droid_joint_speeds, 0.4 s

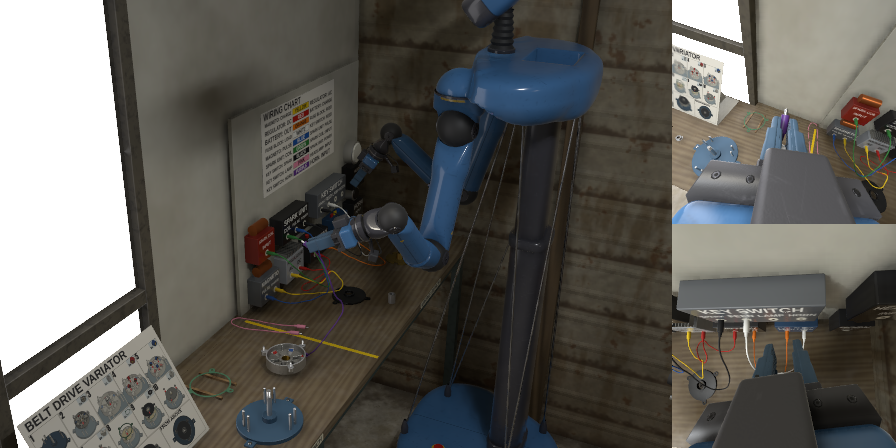R joints -10 7 124 0 -98 0, 541 -138 271, 54 9 -84, 17 -99 0, 26. L joints 84 14 122 59 -95 -41, 316 633 399, 88 22 -42, 24 -97 0, 11. Torso joints 788. Base. Camera -502 2209 1256, 39 -82 -41, -90 -43 1

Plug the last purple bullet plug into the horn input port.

[0.00, 0.00, 0.00, 0.00, 0.00, 0.00, 0.73, 0.01, 0.04, -0.01, 0.08, 0.00, 0.02, 1.00, 0.000, 0.000, 0.000, 0.000]
